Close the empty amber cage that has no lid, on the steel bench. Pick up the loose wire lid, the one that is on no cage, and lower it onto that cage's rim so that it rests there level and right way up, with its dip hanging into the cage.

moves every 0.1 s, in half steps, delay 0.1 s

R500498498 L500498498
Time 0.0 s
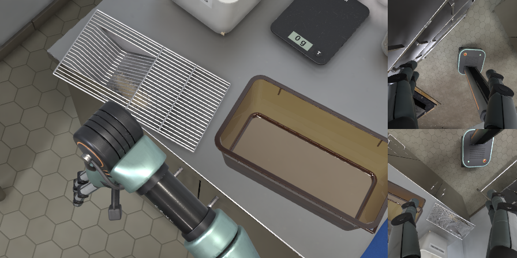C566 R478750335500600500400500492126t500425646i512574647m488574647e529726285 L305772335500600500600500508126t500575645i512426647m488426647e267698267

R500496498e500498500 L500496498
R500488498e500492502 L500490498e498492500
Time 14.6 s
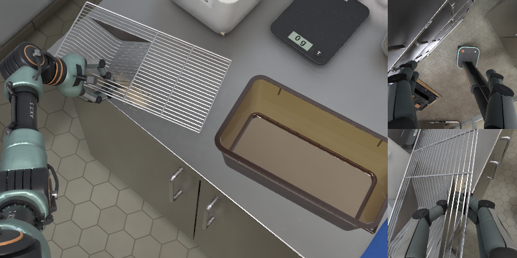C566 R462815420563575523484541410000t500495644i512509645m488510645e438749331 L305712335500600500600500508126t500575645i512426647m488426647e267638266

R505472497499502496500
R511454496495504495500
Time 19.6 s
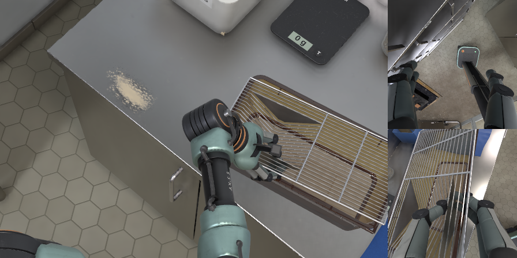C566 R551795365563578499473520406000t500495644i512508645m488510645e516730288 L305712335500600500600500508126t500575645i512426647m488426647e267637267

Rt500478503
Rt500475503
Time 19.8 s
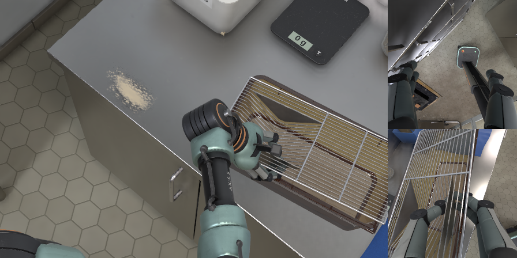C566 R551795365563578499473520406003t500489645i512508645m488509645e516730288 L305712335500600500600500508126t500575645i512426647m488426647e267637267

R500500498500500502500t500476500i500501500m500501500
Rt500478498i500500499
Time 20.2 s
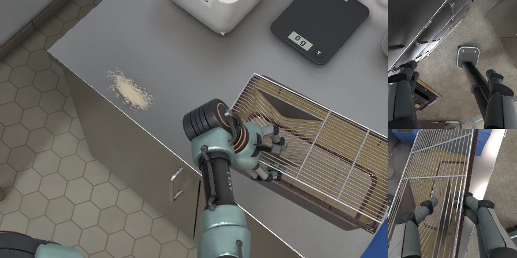C566 R552795365562578499473520406033t500459647i512509646m488509645e516730289 L305712335500600500600500508126t500575645i512426647m488426647e267637267

Rt500499500
R499496496
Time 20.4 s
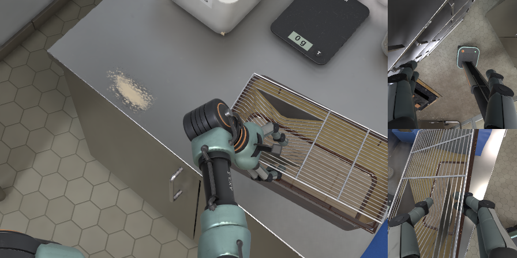C566 R552795365562578499473520406039t500453646i512509645m488510645e516730289 L305712335500600500600500508126t500575645i512426647m488426647e267637267

hold
hold
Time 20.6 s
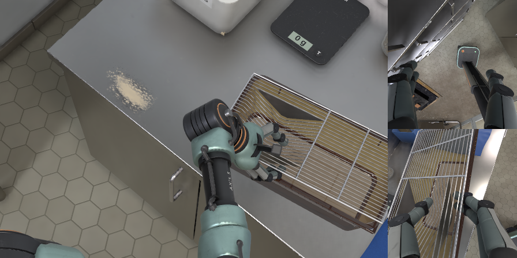C566 R552795365562578499473520406039t500453646i512509646m488510645e516730288 L305712335500600500600500508126t500575645i512426647m488426647e267637267

R499496496
R495496491
R492494485
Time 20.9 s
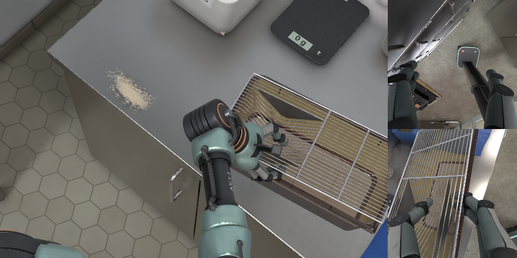C566 R552795365562578499473520406039t500453646i512508646m488510645e517730288 L305712335500600500600500508126t500575645i512426647m488426647e267637267

R487494478
R486496474
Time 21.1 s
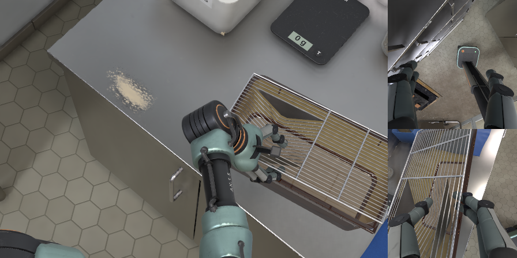C566 R551795364562578499473520406039t500453646i512508646m488510645e518728287 L305712335500600500600500508126t500575645i512426647m488426647e267637267

R486498474
R488496476
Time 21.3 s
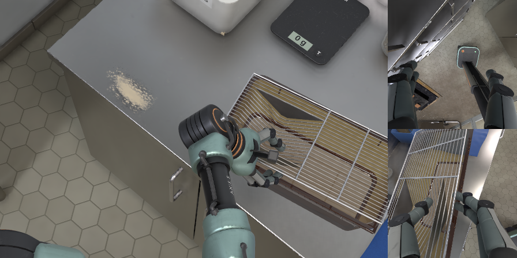C566 R549794361562578499473520406039t500453646i512509646m488510645e519726286 L305712335500600500600500508126t500575645i512426647m488426647e267637267

R487498478
R492498487t500498500
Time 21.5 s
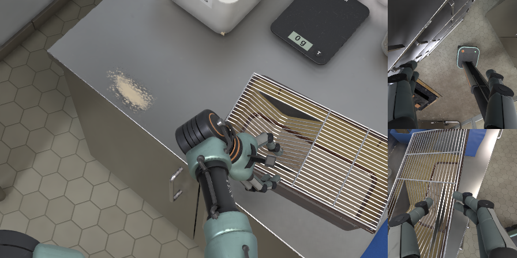C566 R548794359562578499473520406039t500453646i512508646m488510645e521723284 L305712335500600500600500508126t500575645i512426647m488426647e267637267

Rt500497500
hold
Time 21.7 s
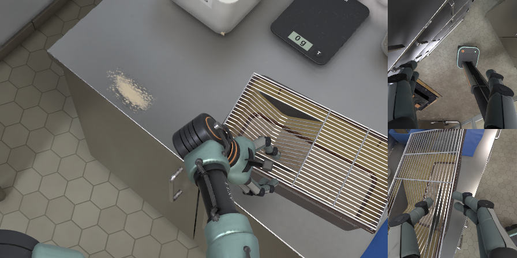C566 R547794357562578499473520406039t500453646i512508646m488510645e521722284 L305712335500600500600500508126t500575645i512426647m488426647e267637267

hold
R494492489t500510499i500528501m500528501
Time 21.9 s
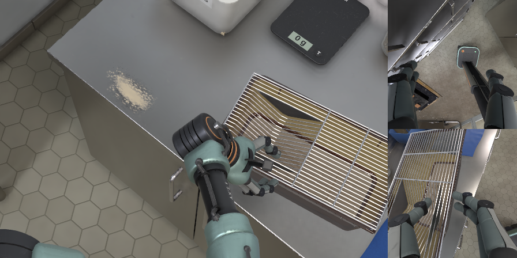C566 R547794357562578499473520406041t500451646i512508646m488510645e521722284 L305712335500600500600500508126t500575645i512426647m488426647e267637267

R487482480t500508500i500532501m500530502
R477468480m500527501
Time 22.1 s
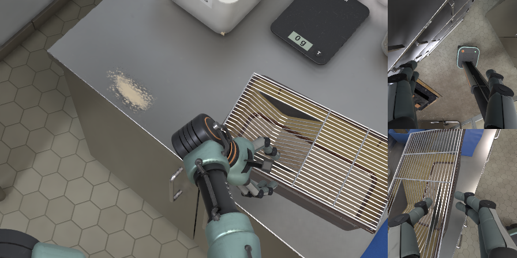C566 R546793356562578499473520406048t500455646i512518647m488520647e522721284 L305712335500600500600500508126t500575645i512426647m488426647e267637267

R470456487t500502500
R466450495
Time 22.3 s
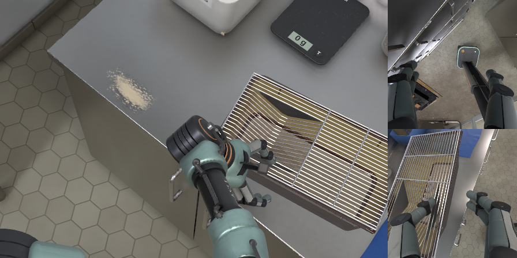C566 R544790355562578499473520406062t500458646i512537647m488537647e525715284 L305712335500600500600500508126t500575645i512426647m488426647e267637267

R468454497
R474464498
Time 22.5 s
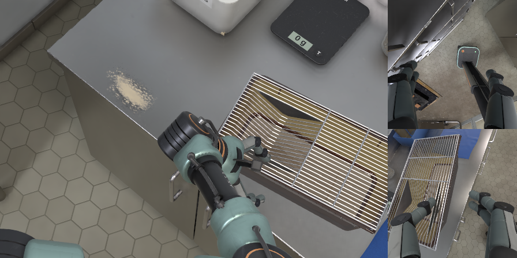C566 R540785354562578499474520406064t500459646i512540647m488540647e528706287 L305712335500600500600500508126t500575645i512426647m488426647e267637267

R480474499
R488484498
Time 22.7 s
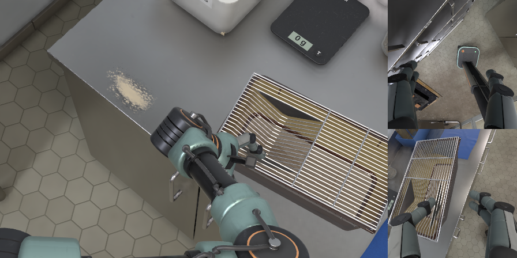C566 R538782355563578499474520406064t500459646i512540647m488540647e529699291 L305712335500600500600500508126t500575645i512426647m488426647e267637267

hold
hold
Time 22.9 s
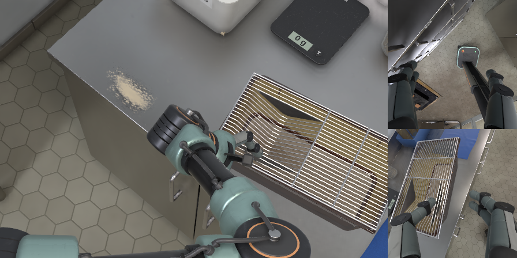C566 R537780355562578499473520406064t500459646i512540647m488540647e530696292 L305712335500600500600500508126t500575645i512426647m488426647e267637267

hold
hold
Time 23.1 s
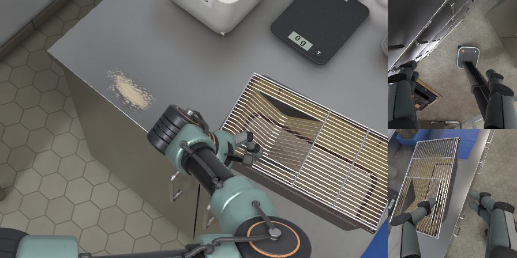C566 R537780355562578499473520406064t500459646i512540647m488540647e530695293 L305712335500600500600500508126t500575645i512426647m488426647e267637267

hold
hold
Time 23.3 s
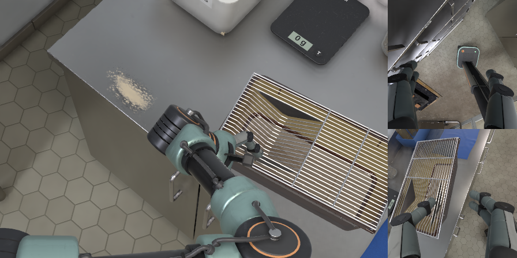C566 R537780355562578499473520406064t500459646i512540647m488540647e530695293 L305712335500600500600500508126t500575645i512426647m488426647e267637267

hold
hold
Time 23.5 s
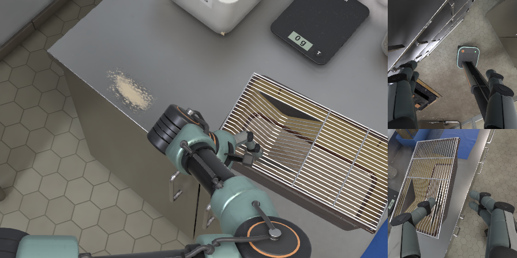C566 R537780355562578499473520406064t500459646i512540647m488540647e530696293 L305712335500600500600500508126t500575645i512426647m488426647e267637267

hold
hold
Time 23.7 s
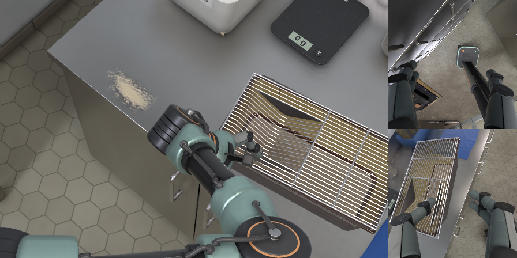C566 R537780355562578499473520406064t500459646i512540647m488540647e530695293 L305712335500600500600500508126t500575645i512426647m488426647e267637267

done
